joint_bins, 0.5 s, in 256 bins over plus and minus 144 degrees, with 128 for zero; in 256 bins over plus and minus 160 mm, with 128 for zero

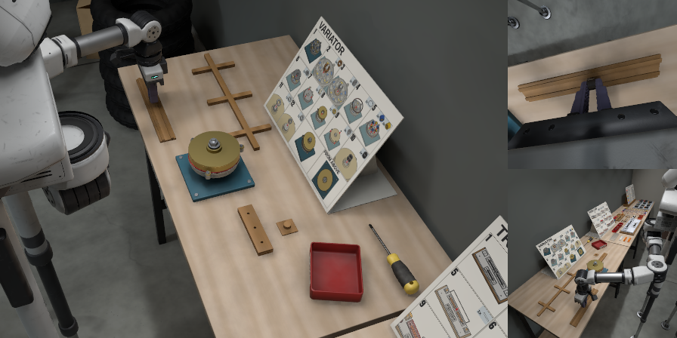R joints -106 89 97 85 90 83 21, 492 518 875, 0 0 -100, 0 100 0, 14. Torso joints 669. Base. Camera 248 -831 1982, 26 64 -72, 93 -36 3

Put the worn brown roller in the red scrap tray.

127 132 125 137 125 131 120 0 128 128 128 128
